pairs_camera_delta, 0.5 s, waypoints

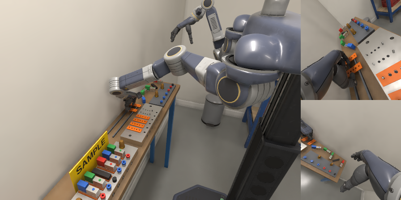R 188 -354 1073, -2 85 52, -93 -20 30, 96, tips 15 -12 123, 21 106 124, 4 106 125, -13 107 122, -28 104 102. L -109 45 1016, -5 80 60, -36 55 -75, 19, tips 17 -23 106, 17 -71 107, 7 -44 74, -10 -40 66, -21 -39 60. Base. Camera 581, 2 -85 -52

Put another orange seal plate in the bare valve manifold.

R: position x=+0 y=+0 z=-1 | L: position x=-2 y=+15 z=+9 rotation rx=+0.0 ry=+0.0 rz=+0.0 grip=+1 thumb thumb_x=+0 thumb_y=+0 thumb_z=+0 index index_x=+0 index_y=+1 index_z=+1 middle middle_x=+0 middle_y=+0 middle_z=+0 ring ring_x=+0 ring_y=+0 ring_z=-1 little little_x=-1 little_y=+0 little_z=+0 | base forward=+0 left=+0 turn_left=+0.0
